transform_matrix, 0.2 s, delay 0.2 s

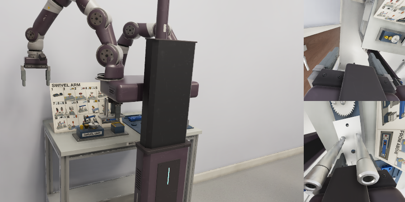R 301 48 108, 0 -1 -100, 100 -1 0, 56. L 268 475 312, 0 1 -100, 0 -100 -1, 94. Base. Camera -1060 650 551, 83 -52 -23, -51 -86 7
right matrix: 0.006 1.000 0.001 0.301 1.000 -0.006 -0.013 0.048 -0.013 0.001 -1.000 0.108; gripper: 0.056
left matrix: 1.000 0.000 -0.003 0.268 0.000 -1.000 0.007 0.475 -0.003 -0.007 -1.000 0.312; gripper: 0.094
base: 0.000 0.000 0.000

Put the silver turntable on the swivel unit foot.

right matrix: 0.006 1.000 -0.002 0.301 1.000 -0.006 0.000 0.145 0.000 -0.002 -1.000 0.116; gripper: 0.044
left matrix: 1.000 0.000 -0.002 0.268 0.000 -1.000 0.006 0.475 -0.002 -0.006 -1.000 0.312
